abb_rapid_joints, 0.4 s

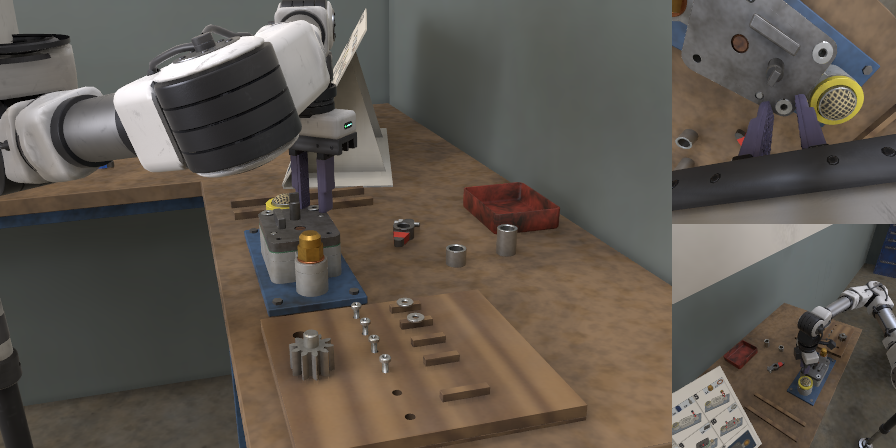R joints 60 101 -77 133 -73 92 -150, 572 49 75, 0 0 -100, -70 71 0, 25. Torso joints 480. Base. Camera 400 -822 383, 21 91 -36, 97 -24 -3
MoveAbsJ [60.2,100.9,-76.8,133.4,-73.2,92.0,-149.8], vmax, fine, tool0;
g_MoveTo 25.0;
Set_torso [480.1];
Set_base [0.0,0.0,0.0];

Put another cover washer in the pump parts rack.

MoveAbsJ [60.2,100.8,-77.0,133.4,-73.3,91.9,-149.8], vmax, fine, tool0;
g_MoveTo 21.8;
